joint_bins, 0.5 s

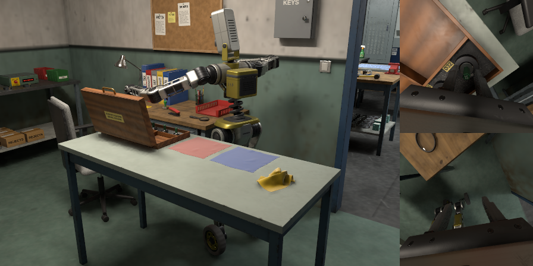R joints 103 73 -103 122 -87 87 -127, 360 -298 172, 1 1 -100, -9 -100 -1, 68. L joints 48 55 -40 64 64 -92 44, 480 489 53, 0 0 -100, 72 -69 0, 35. Torso joints 468. Base. Camera -1657 1439 680, 78 -55 -30, -58 -82 -1

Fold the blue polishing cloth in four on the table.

128 128 128 128 128 128 128 158 142 134 132 140 130 105 132 82 128 128 128 128
